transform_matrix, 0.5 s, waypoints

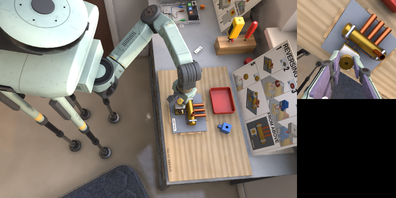R 580 -14 102, 1 -1 -100, 78 -63 1, 27. Base. Camera 510 -438 1053, -7 39 -92, 98 17 0
matrix: 0.629 0.777 0.007 0.580 0.777 -0.629 -0.007 -0.014 -0.001 0.010 -1.000 0.102; gripper: 0.027
base: 0.000 0.000 0.000

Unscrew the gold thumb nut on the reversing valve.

gripper: 0.002
